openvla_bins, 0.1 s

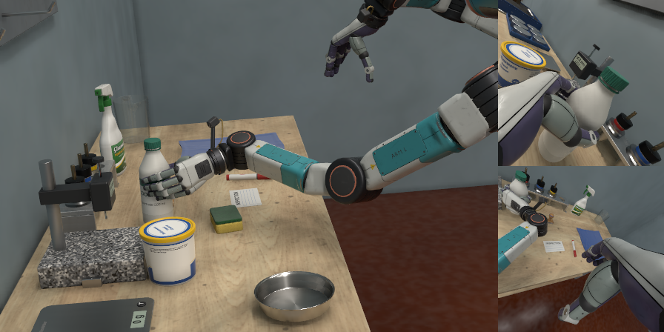R 228 -210 1747, 8 95 32, -73 -16 66, 93, tips 15 -10 122, 21 103 119, 4 105 123, -13 105 119, -28 101 98. L -221 26 1764, -92 22 31, 23 -33 92, 63, tips 15 -6 123, 21 -84 123, 4 -84 123, -12 -84 120, -27 -80 107. Camera 714, -7 -95 -32

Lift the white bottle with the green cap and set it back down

128 128 128 128 128 128 255 128 128 128 128 128 128 128 128 128 128 128 128 128 128 128 128 132 129 128 128 128 131 128 128 128 128 128 128 128 128 128 128 128 128 128 127 128
